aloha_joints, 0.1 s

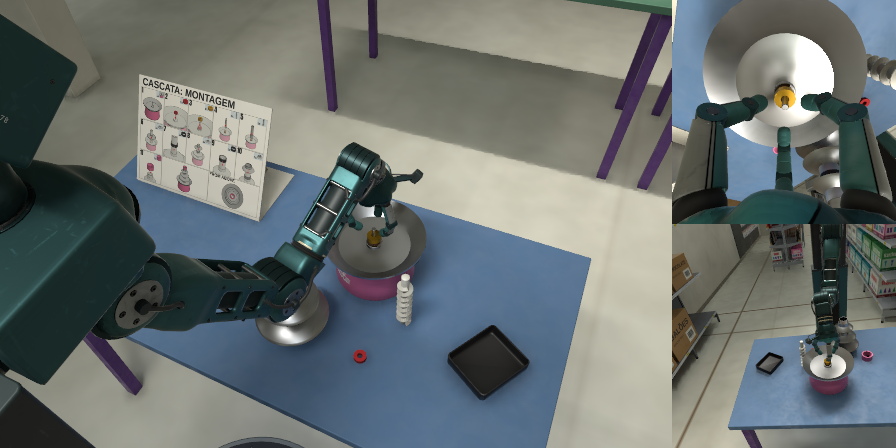R joints 14 32 88 11 -82 165, 590 -108 892, -1 0 -100, -100 -5 1, 46, tips 0 -31 152, 27 16 153, -27 16 152. Torso joints 659. Camera -120 -413 1781, 57 32 -75, 42 -91 -7
[0.248, 0.557, 1.540, 0.193, -1.429, 2.882, 0.31, 0.000, -0.031, 0.152, 0.027, 0.016, 0.153, -0.027, 0.016, 0.152, 0.659]

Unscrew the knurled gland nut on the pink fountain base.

[0.238, 0.535, 1.532, 0.132, -1.385, 2.962, 0.31, 0.000, -0.031, 0.152, 0.027, 0.016, 0.153, -0.027, 0.016, 0.152, 0.659]
